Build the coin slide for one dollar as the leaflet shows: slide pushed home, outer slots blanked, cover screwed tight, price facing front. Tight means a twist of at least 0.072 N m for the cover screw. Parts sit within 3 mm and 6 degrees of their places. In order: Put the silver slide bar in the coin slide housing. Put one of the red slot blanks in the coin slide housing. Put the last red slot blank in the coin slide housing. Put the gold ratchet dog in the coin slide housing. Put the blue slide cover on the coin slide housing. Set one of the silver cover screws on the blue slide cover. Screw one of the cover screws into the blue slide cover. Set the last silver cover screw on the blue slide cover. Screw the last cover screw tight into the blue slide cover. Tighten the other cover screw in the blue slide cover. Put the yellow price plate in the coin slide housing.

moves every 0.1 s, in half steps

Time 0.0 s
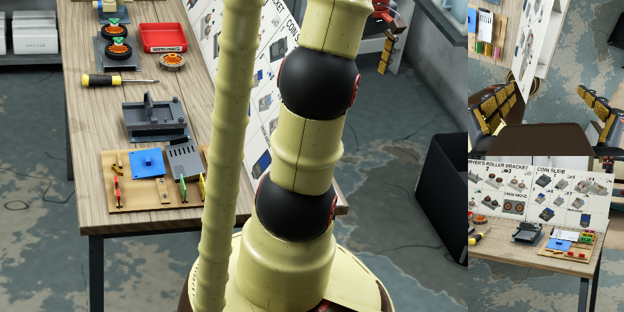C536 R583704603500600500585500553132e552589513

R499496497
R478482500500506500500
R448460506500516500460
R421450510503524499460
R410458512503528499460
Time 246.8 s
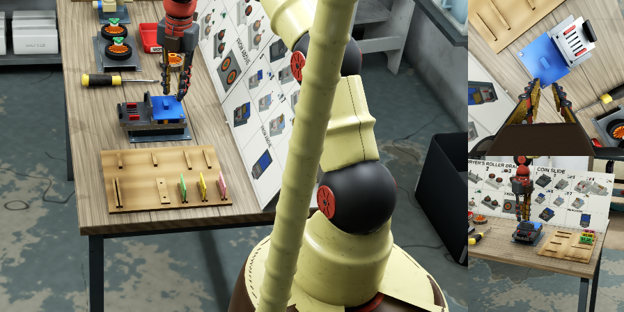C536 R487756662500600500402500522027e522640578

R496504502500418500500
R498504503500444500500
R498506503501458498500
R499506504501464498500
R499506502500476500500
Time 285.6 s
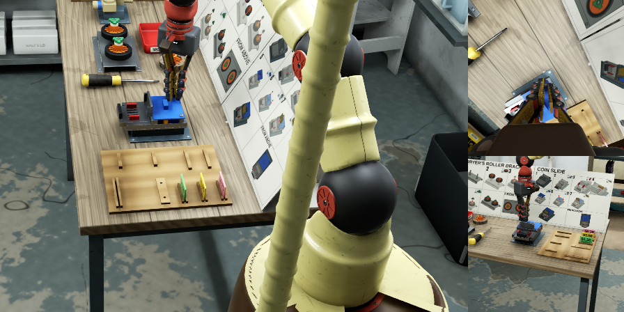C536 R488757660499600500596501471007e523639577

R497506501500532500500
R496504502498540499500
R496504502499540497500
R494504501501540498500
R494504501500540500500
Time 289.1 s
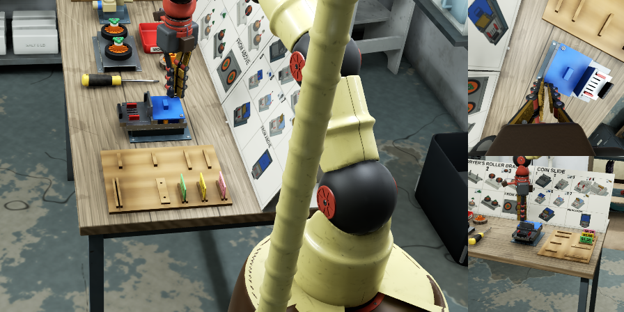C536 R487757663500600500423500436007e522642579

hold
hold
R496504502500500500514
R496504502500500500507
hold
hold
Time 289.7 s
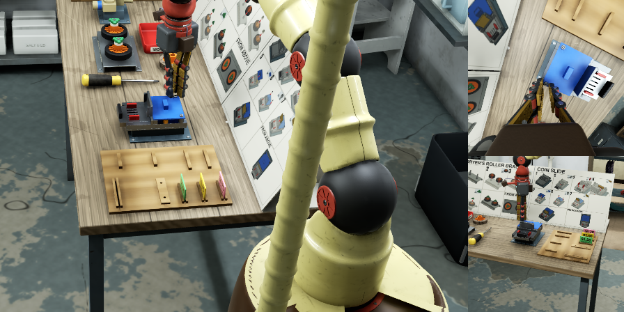C536 R487757663500600501423500436015e522641578

hold
hold
R498504499500500500503
R498502499
R497498501500500500514
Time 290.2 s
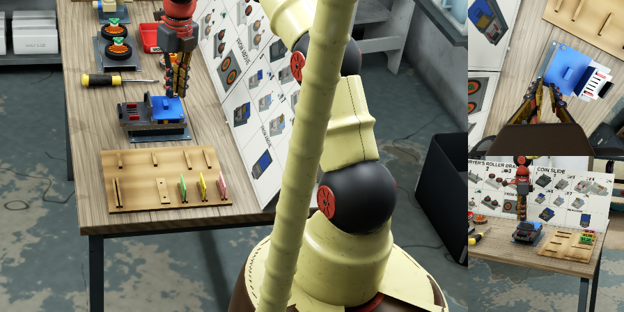C536 R487757663500600501423500436014e522641578

hold
hold
hold
hold
hold
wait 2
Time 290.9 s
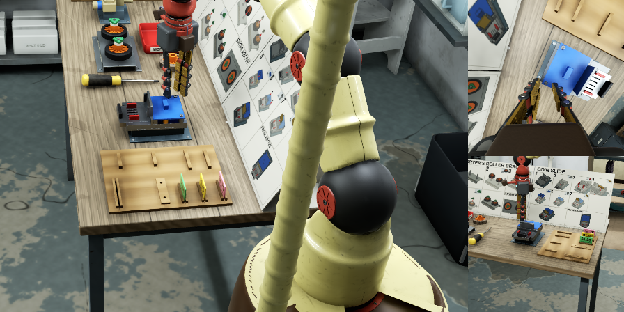C536 R487756663500600501423500436028e522641578

R496504499498456499500
R497504498498410499500
R497504501500390500500
R499504502500390500500
R497504501500388500500
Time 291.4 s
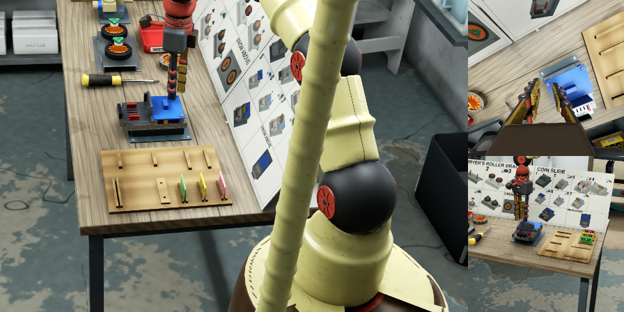C536 R487756663500600500491500400028e522641578

R497504501500388500500
R497504501500388500500
R497502501500390500500
R497504501500390500500
R497504501501390498500
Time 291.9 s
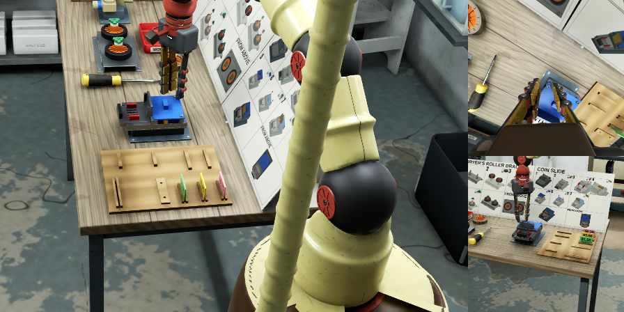C536 R487756663499600500579501439028e522640578

R497504501501388498500
R497502501500388500500
R497502501500390500500
R496502502500390500500
R496502502498388499500
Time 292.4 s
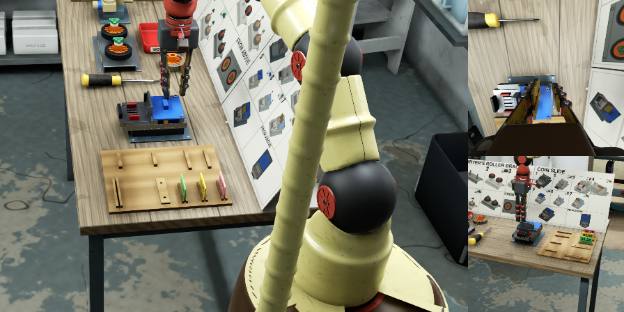C536 R487756663499600500594501533028e522640578

R496504502499388497500
R497506501501390498500
R496506499500390500500
R497504501500388500500
R497504501500388500500
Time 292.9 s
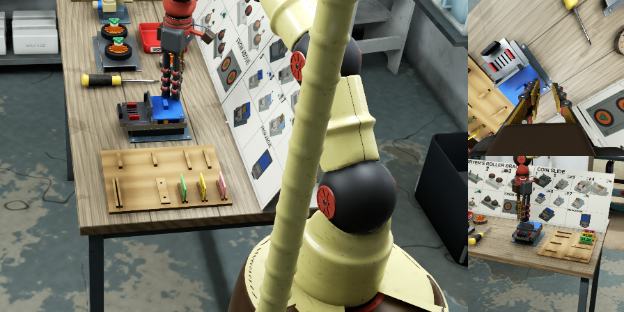C536 R486756663500600500524500597028e522641578

R497504501500390500500
R496504502500390500500
R496504502500388500500
R497504501500388500500
R497504501501390498500
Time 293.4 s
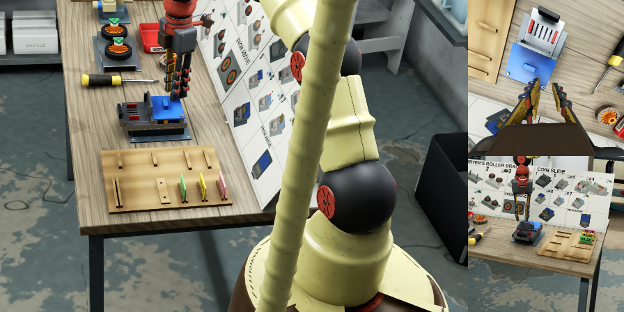C536 R486756663500600500431500573028e522641578

R497504501501390498500
R498504499500388500500
R497504501500394500486
R499504502500418500500
R499506502500444500500
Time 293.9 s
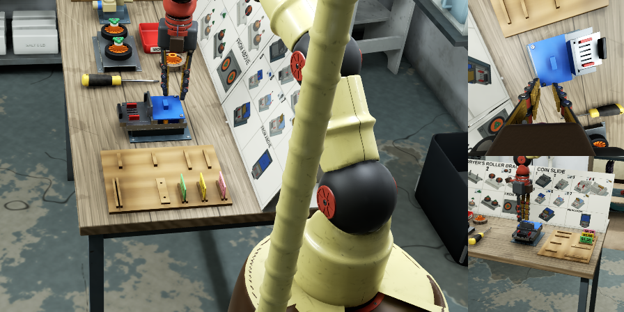C536 R487756663500600500400500495028e522641578

R501506503500458500500
R499508504500464500500
R498506503498478499500
R497506501498492499500
hold
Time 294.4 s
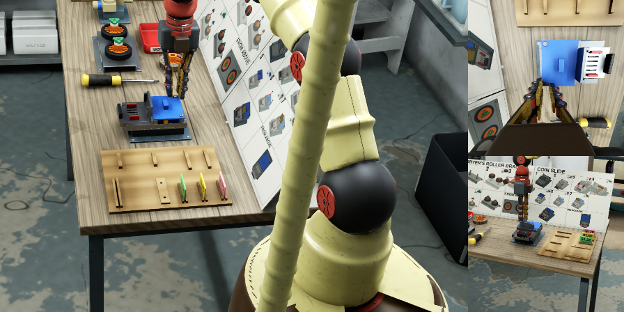C536 R487757663500600500403500475014e522641579

R497504501
R497504501501500498500
hold
R496504499500500500500
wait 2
R499504502
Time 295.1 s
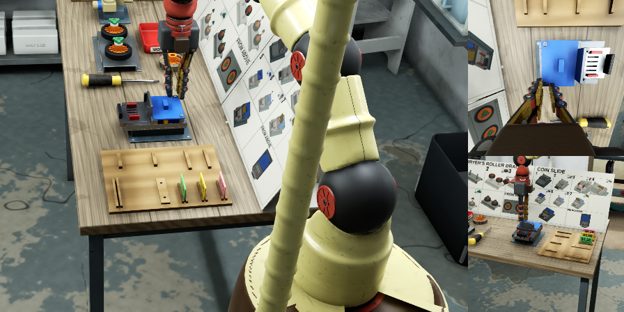C536 R487757663500600500403500474014e522641579

R499504502500500500486
hold
hold
hold
hold
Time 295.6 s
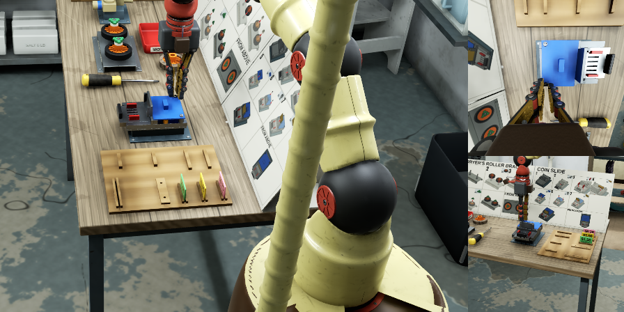C536 R487757663500600500403500475008e522641579

hold
hold
hold
hold
hold
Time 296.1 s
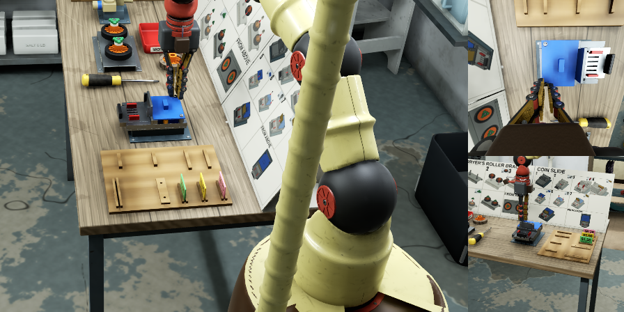C536 R487757663500600500403500475007e522641579

hold
R498502499
hold
hold
R498502499498514499500
R500502500498528499500
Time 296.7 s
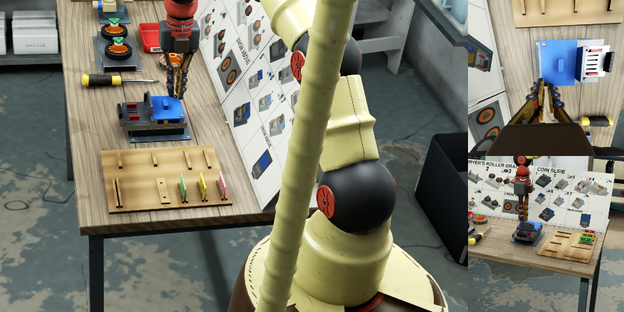C536 R487757663500600500402500481007e523641578

R500502500498536499500
R500502500501536498500
R500504500501536498500
R500504500500534500500
R500504500498536499500
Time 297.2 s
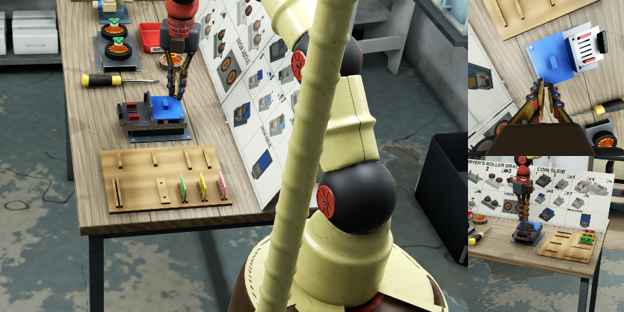C536 R488757663500600500401500512007e523640578

R500504500498534499500
R500504500498522499500
hold
hold
R499504502501516498500
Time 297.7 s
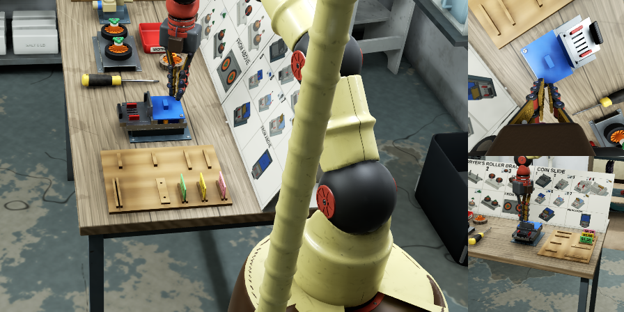C536 R488757663500600500403500525007e523641578

R501504503501532498500
R501504503501540498500
R501504503498540499500
R502504501498540499500
R502504501500540500500
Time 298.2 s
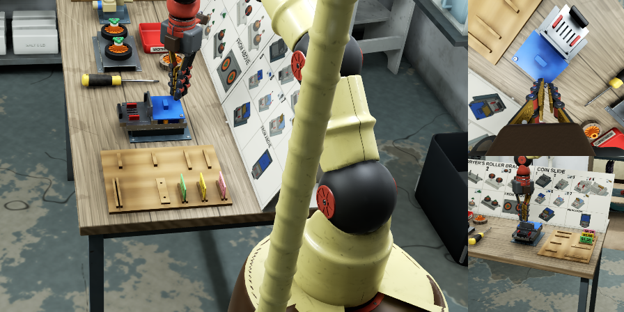C536 R489757663500600499418500557007e523641579

R502504501501542498500
R501504498501542498500
R500504500499540497500
R500504500498536499500
R498504499498524499500
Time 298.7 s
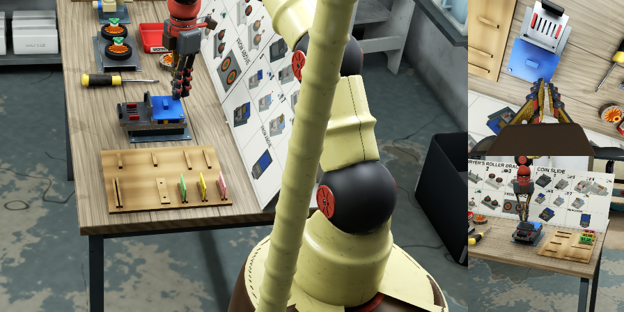C536 R489757663500600499441501581007e523640578

hold
R497504501
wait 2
R497500501
R497498501
R497496501
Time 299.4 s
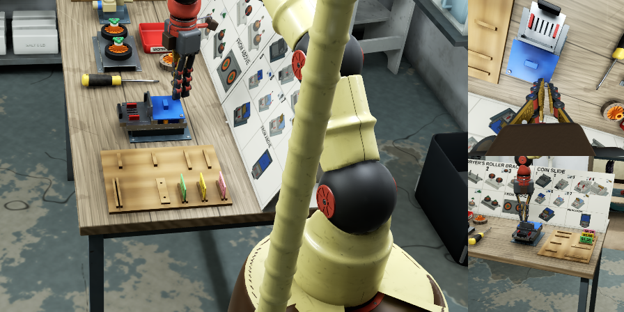C536 R489757663500600499443501582007e524640578

R497492501
hold
hold
R499490502
R499486502
R498484503
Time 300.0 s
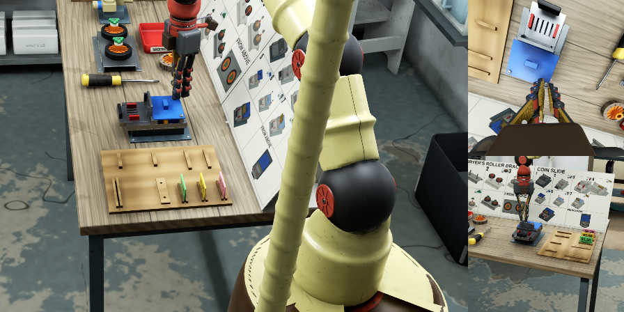C536 R489757663500600499443501582007e524640578

R496480502
hold
hold
R496486502
R496490502
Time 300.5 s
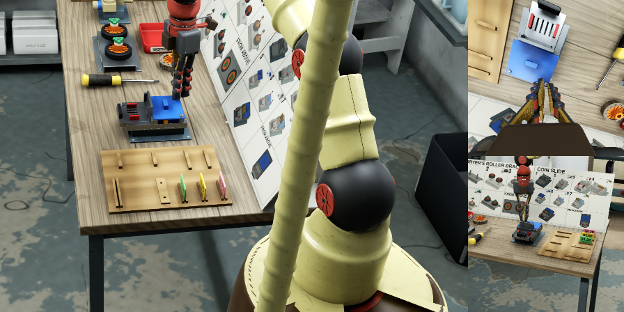C536 R489757663501600500443501582007e524639578

R496496502
R496500502500500500515
R496502502500500500509
hold
hold
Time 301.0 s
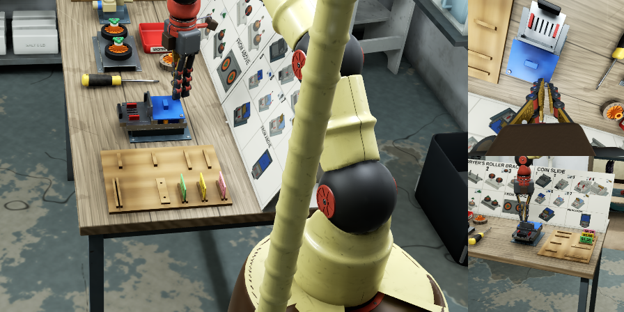C536 R489757663501600500443500582008e523640578

hold
R497506501
hold
hold
R497498501500486500500
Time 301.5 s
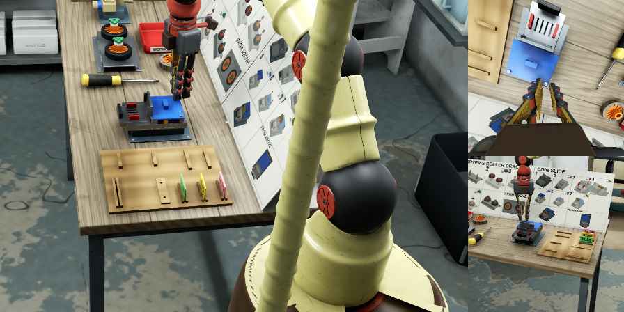C536 R489757663500600500443500582016e523640578

R497494501500472500500
R496492499500466500500
R498494496500464500500
R498496492500464500500
R501498488498464499500
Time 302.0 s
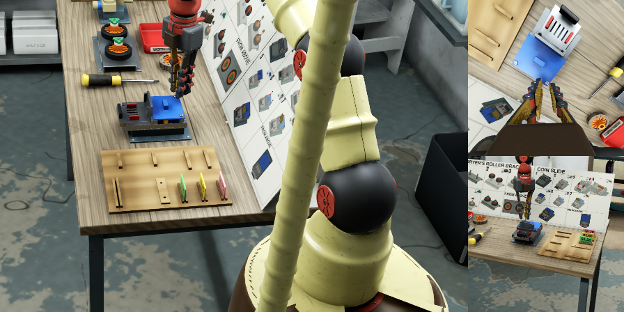C536 R489754662500600500422500562016e524638577

R501498481498466499500
R501498474500466500500
R502498468500464500500
R503500463500464500500
R502500465500466500500
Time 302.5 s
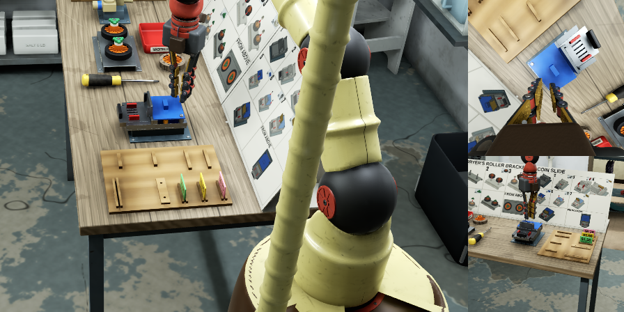C536 R491753655500600500406500535016e525633572

R499502468498466499500
R498504470498464499500
R498508470498464499500
R501508469500466500500
R502510468500466500500
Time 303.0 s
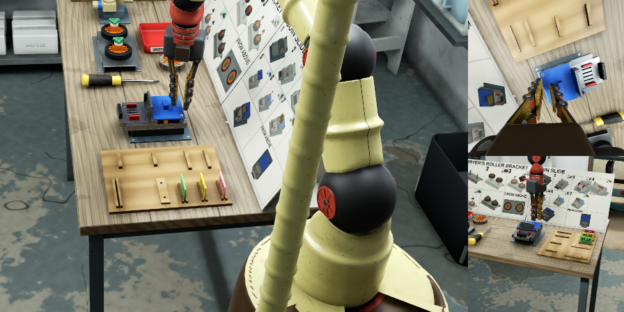C536 R491754646500600500400500504016e526628568

R499510476500464500500
R498510484498466499500
R499510494498470499500
R498510499498478499500
R497510501500488500500
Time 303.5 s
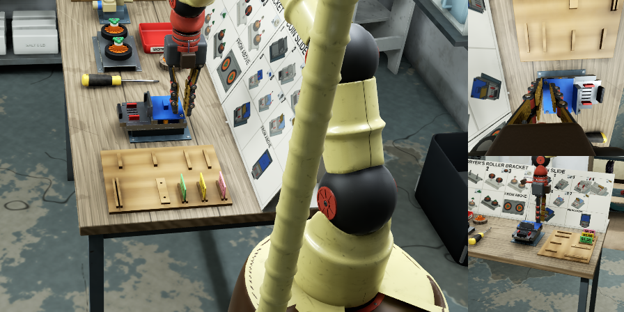C536 R492755642500600500403500476016e526627566

R497510501
R497510501
R497508501
hold
hold
R497504501
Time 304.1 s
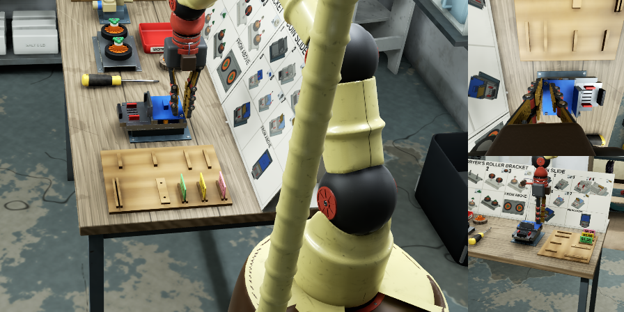C536 R492757642500600500403500475016e526627566

hold
hold
R497506501
R496508499501500498484
hold
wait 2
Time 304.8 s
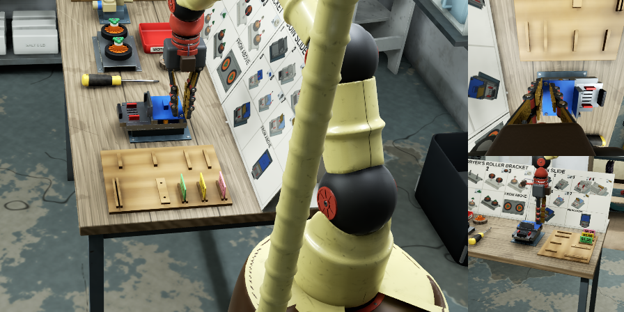C536 R492757642500600501403501475016e525627566

hold
hold
hold
hold
hold
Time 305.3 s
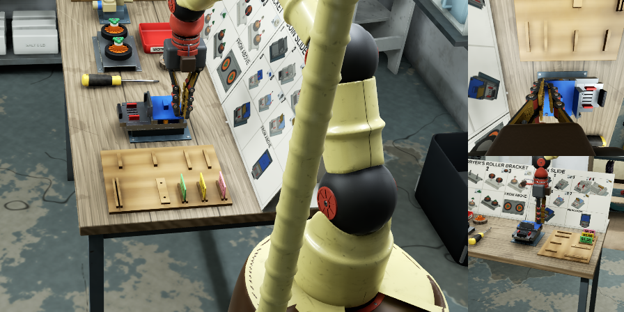C536 R492757642500600501403501475007e525627566

hold
hold
hold
R497504501498516499500
R499504502498532499500
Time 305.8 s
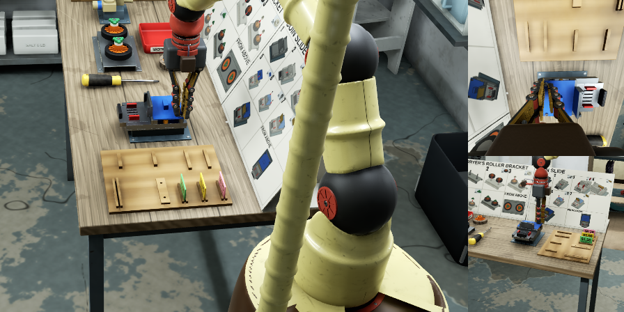C536 R492757642501600501402501478007e525628566

R499504502500540500500
R498502503500540500500
R498502503500540500500
R498502503500540500500
R499502502500540500500
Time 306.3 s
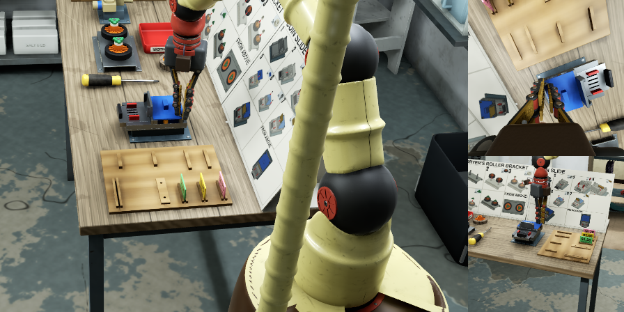C536 R493757642500600500401501514007e526628567

R499502502500540500500
R497502501500540500500
R497502501500540500500
R497502501500540500500
R497502501500540500500
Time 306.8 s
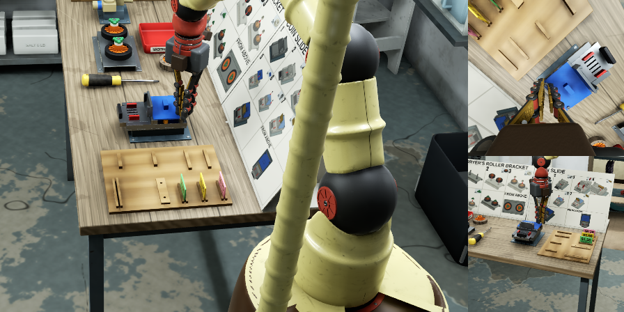C536 R493757642500600500412500548007e526627567

R497502501500540500500
R497502501500540500500
R497502501500540500500
R499504502500540500500
R497504501501540498500
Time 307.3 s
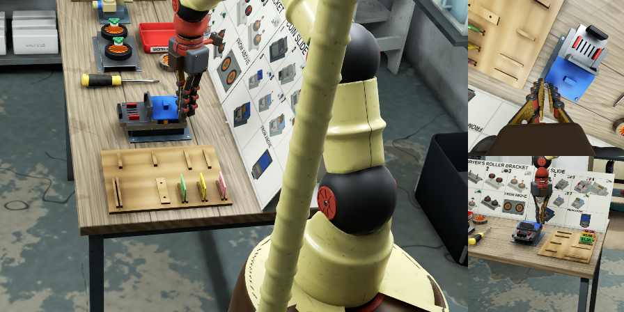C536 R494757642500600499435500576007e527627566

R497504501501540498500
R497504501500540500500
R497504501500540500500
R497504501500540500500
R497504501500540500500
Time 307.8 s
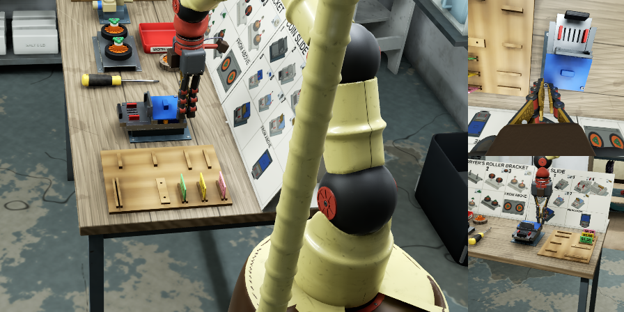C536 R494757641500600500466500594007e527627566

R497502501500540500500
R497502501500540500500
R496504502500540500500
R494504501500540500500
R494504501500540500500
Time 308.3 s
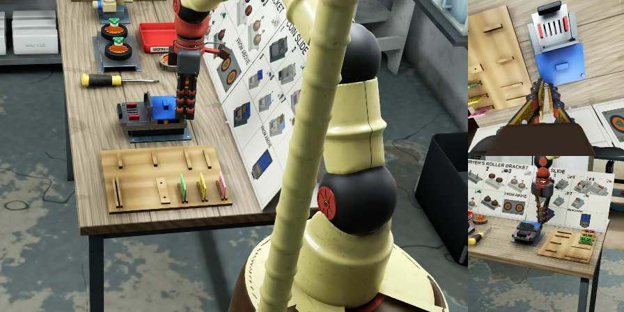C536 R494757641500600499501501600007e527626566

R496504502500540500500
R496502502500540500500
R496502502500538500500
R496502502500524500500
hold
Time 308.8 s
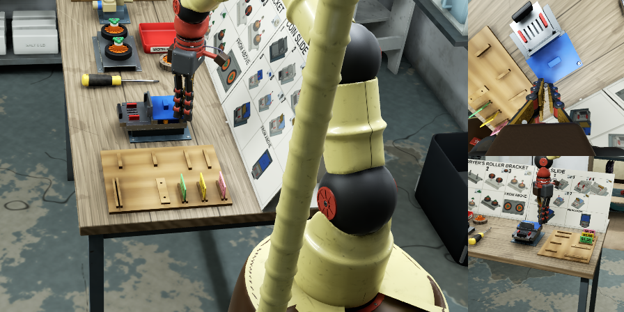C536 R494757640500600499533501595007e527626566

hold
R496502502501516498500
R496504502501532498500
R496504502500540500500
R496504502500540500500
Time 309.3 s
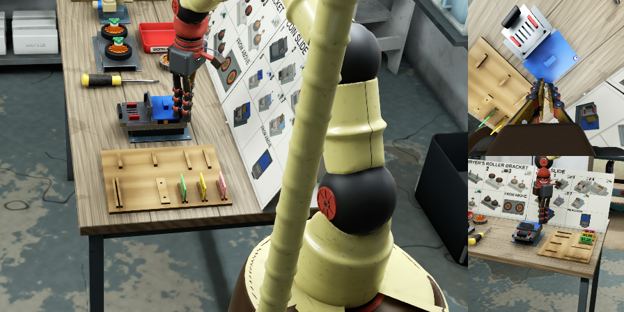C536 R494757640500600499550501587007e527626565

R496504502500540500500
R496502502500540500500
R496502502500540500500
R497502501500540500500
R494502501501542498500
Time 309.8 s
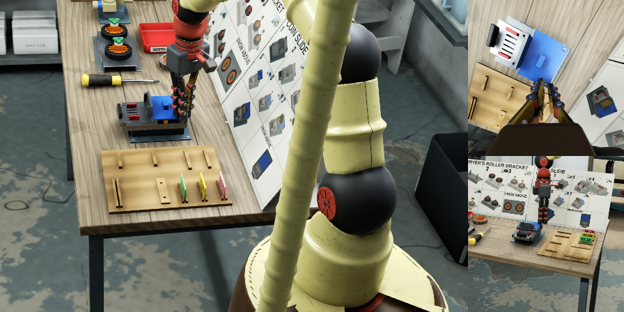C536 R494757640499600499577501564007e527626565

R494502501501542498500
R496502502500540500500
R496502502502540501500
R497502501500540500500
R496502499501542498500
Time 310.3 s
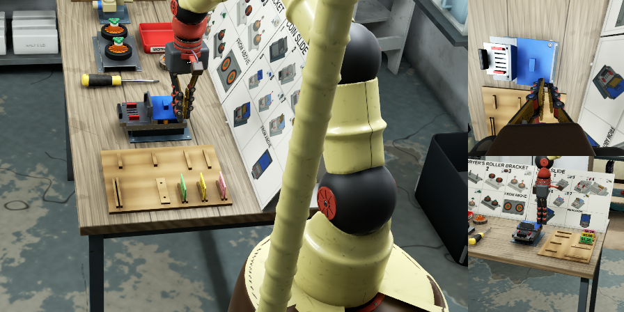C536 R493757639499600500595501533007e526626565

R497502501500542500500
R497502501500540500500
R497502501500540500500
R497502501501540498500
R497502501500540500500
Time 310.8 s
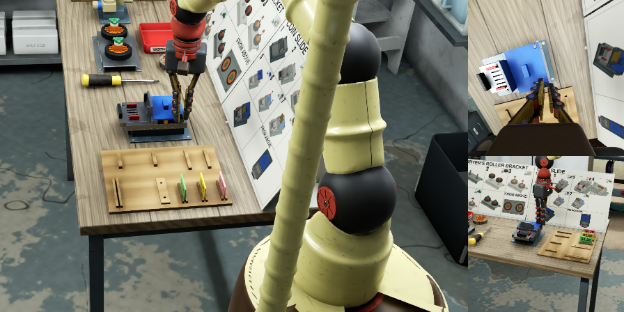C536 R493757639499600500600501497007e526626564

R497502501498538499500
R497502501498526499500
hold
hold
R497502501500516500500
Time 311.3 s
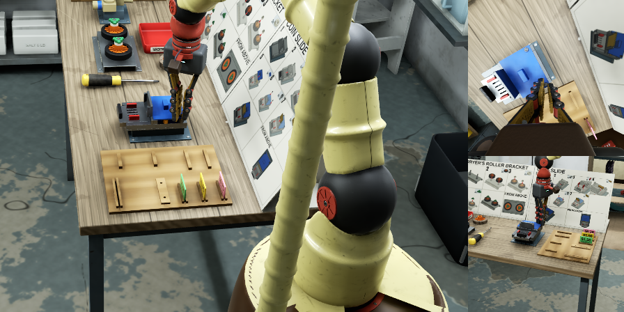C536 R493757639499600500598501479007e526626565

R496502502500532500500
R496502502501540498500
R494502501499540497500
R494502501500538500500
R494500501500538500500
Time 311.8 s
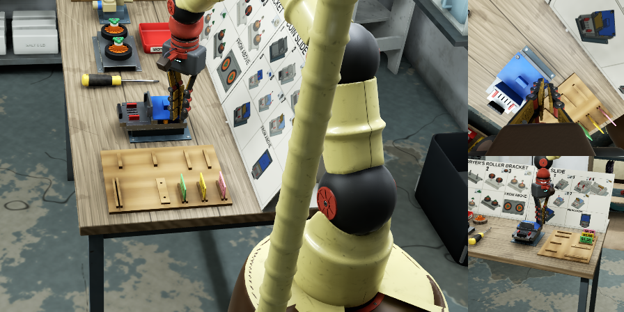C536 R492757639500600500586500449007e526626565

R496500502500540500500
R496500502498540499500
R496500502500540500500
R496500502500540500500
R496500502501540498500
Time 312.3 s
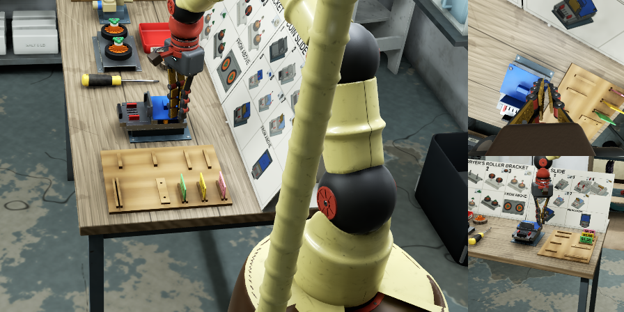C536 R492757640499600500563501422007e526626565

R496500502501538498500
R496500502500524500500
R496500502500510500500
hold
hold
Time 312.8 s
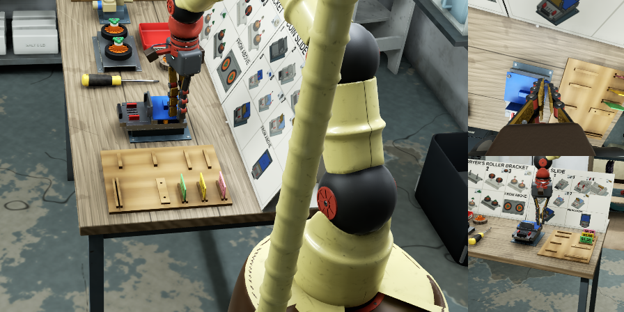C536 R492757640499600501548501412007e525626565

R496500502500516500500
R494500501500532500500
R493500503500540500500
R493500503498540499500
R493502503500540500500
